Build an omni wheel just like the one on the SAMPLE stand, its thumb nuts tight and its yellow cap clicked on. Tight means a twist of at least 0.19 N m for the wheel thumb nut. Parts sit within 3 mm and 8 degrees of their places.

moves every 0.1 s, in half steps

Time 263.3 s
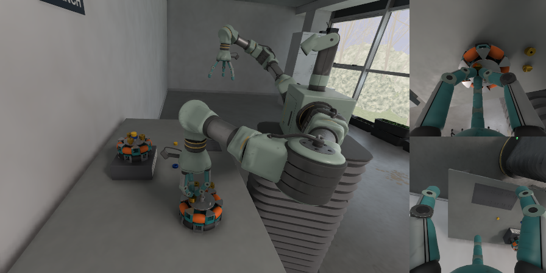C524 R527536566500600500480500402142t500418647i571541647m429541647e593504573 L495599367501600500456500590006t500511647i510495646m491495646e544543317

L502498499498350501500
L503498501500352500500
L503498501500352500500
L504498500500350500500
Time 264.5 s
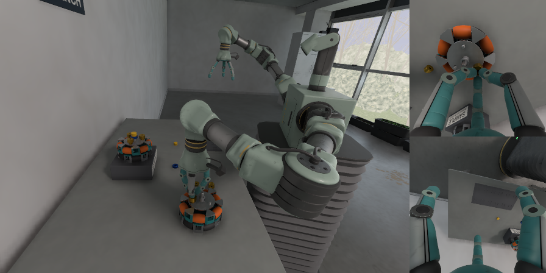C524 R527536566500600500480500402142t500418647i571541647m429541647e593504573 L495599367500600500497500400006t500511647i510495646m491495646e544550317

L502498499500352500500
L502502499500352500500
L503506501500360500500e494514505
L503510501500400500500
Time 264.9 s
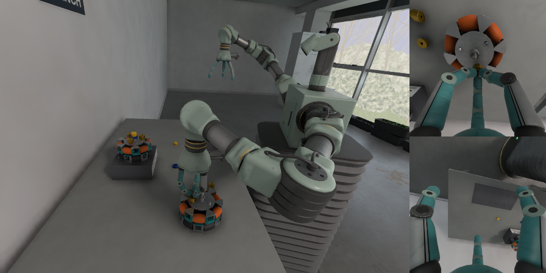C524 R527536566500600500480500402142t500418647i571541647m429541647e593504573 L495600367500600500575500434006t500511647i510495646m491495646e543553317

L503512501500456500500
L502510499500532500500
L502506499500594500500
L502504499500632500500
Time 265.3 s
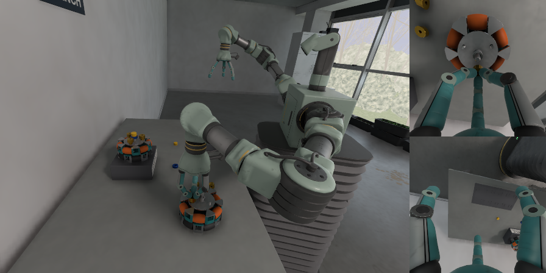C524 R528536566500600500480500402142t500418647i571541647m429541647e593504573 L495601367500600500575500434006t500512647i509495646m490496646e543553317

L502504499500648500500i501499501
L502504499500650500500m500498501
L502504499499652498500
L502504499499652498500m500497501
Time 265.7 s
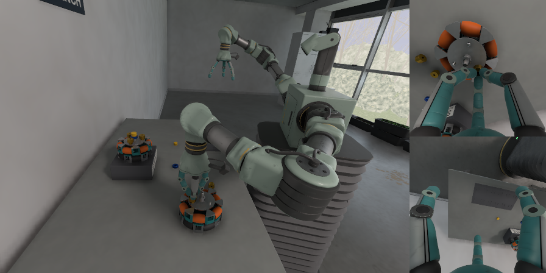C524 R528536566500600500480500402142t500418647i571541647m429541647e592504573 L495601367500600500499500400006t500512647i509495646m490496646e544551317

L502504499500652500500
L502504499500652500500i502500502m500496502
L504504498500652500500m499496502
L504504498500652500500t500499499
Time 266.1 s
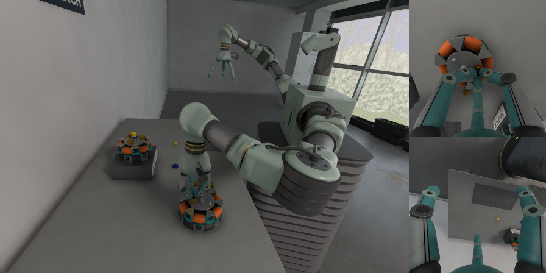C524 R527537566500600500480500402142t500418647i571541647m429541647e592504573 L495601367500600500429500430006t500512647i509494646m491495646e544549317

L502506499500652500500
L501506497500652500500e499484503
L501506497500652500500i503501501m498497501
L502506499500652500500
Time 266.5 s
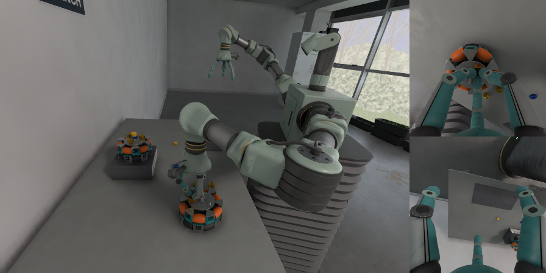C524 R528536566500600500480500402142t500418647i571541647m429541647e592504573 L495601367500600500402500521005t500511646i509493647m491494647e544546317

L502506499500652500500m497497501
L502506499500652500500
L502506499502652499500t500500501m497498502
L502506499502652499500i504503502
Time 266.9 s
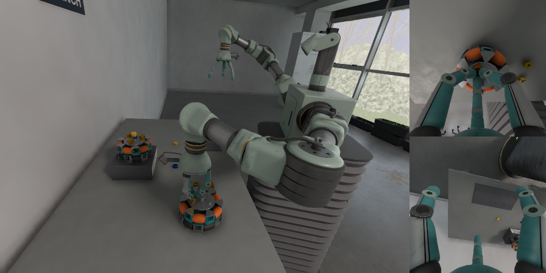C524 R527536566500600500480500402142t500418647i571541647m429541647e592504573 L495601367500600500455500589006t500511646i509493646m491493646e544544317

L502506499502652499500
L502506499500652500500m497499502
L502506499500652500500
L503506501500652500500i505503501e497486504
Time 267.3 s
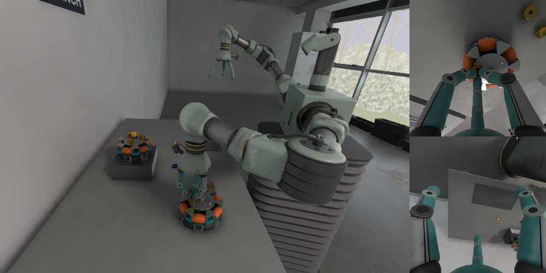C524 R528536566500600500480500402142t500418647i571541647m429541647e592504573 L495601367500600500540500592006t500511647i508494647m491494647e544543317

L503506501502652499500i506503501
L504506500502652499500i506503501
L504506498500644500500m497499501
L504506498500604500500i504500501
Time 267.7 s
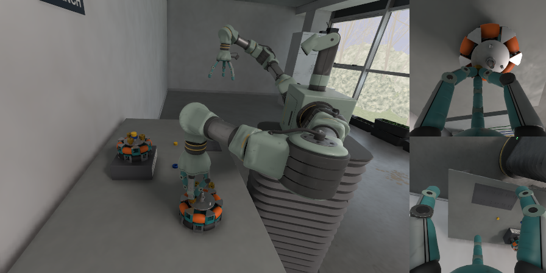C524 R528536566500600500480500402142t500418647i571541647m429541647e592504573 L495601367500600500596500527007t500511647i511497647m490495647e544540317

Li503500501
Lt500500499i503499502m498498502
hold
Li503498502
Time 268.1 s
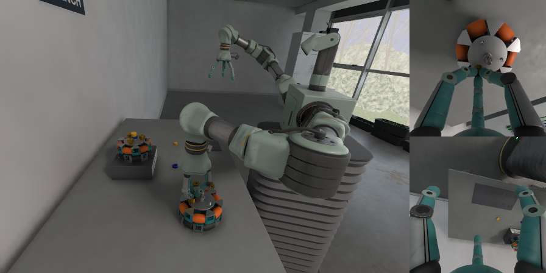C524 R528536566500600500480500402142t500418647i571541647m429541647e592504573 L495601367499600500600501504007t500511646i511497647m490495647e545540317

L504504498m498497502
L504496498i502497501
L504488498499494498500
L502486499500454500500
L502488499500406500500i499499500m500499500
